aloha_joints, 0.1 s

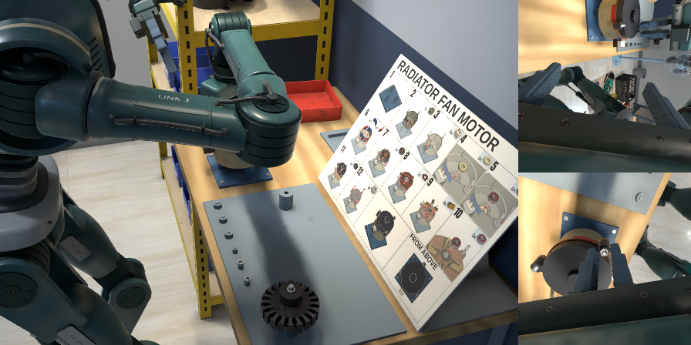R joints 81 21 -84 110 -97 95 -30, 368 -24 124, -1 -1 -100, -88 -48 1, 17. L joints 127 113 -131 134 -59 63 -172, 289 247 178, 19 -79 -59, -24 -62 75, 110. Torso joints 430. Base. Camera 139 -965 711, 24 78 -57, 96 -29 1
[2.225, 1.979, -2.291, 2.339, -1.036, 1.108, -3.009, 1.00, 1.407, 0.365, -1.474, 1.925, -1.691, 1.665, -0.526, 0.16, 0.430, 0.000, 0.000, 0.000]

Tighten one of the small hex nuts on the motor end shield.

[2.225, 1.979, -2.291, 2.339, -1.036, 1.108, -3.009, 1.00, 1.407, 0.365, -1.474, 1.925, -1.691, 1.665, -0.527, 0.11, 0.430, 0.000, 0.000, 0.000]
